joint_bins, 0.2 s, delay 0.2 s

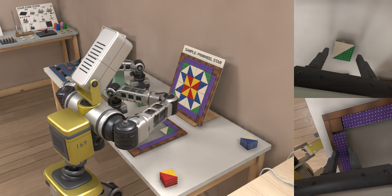R joints 88 -8 -87 107 -93 92 35, 240 115 827, 1 3 -100, 99 -16 1, 29. L joints 102 41 -110 75 -78 82 100, 535 269 825, -1 0 -100, 93 -38 -1, 74. Torso joints 275. Base. Camera -492 -977 1658, 58 67 -46, 74 -67 -4

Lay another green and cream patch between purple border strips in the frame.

127 127 126 127 127 127 128 54 125 127 127 127 127 125 128 172 128 128 128 128
